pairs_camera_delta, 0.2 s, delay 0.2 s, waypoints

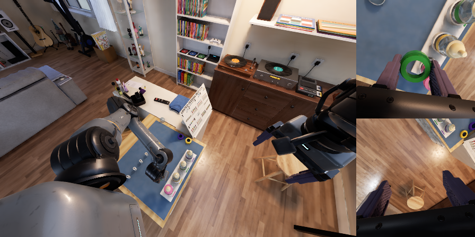R 253 104 310, 0 58 81, -42 -74 53, 94. L -99 350 734, 4 50 87, 95 24 -19, 51. Base. Camera 1737, 0 -58 -81

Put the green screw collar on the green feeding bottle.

R: position x=+0 y=+0 z=+0 | L: position x=+30 y=-25 z=-3 rotation rx=-1.4 ry=-11.1 rz=-14.1 grip=-10 | base forward=+0 left=+0 turn_left=+0.0
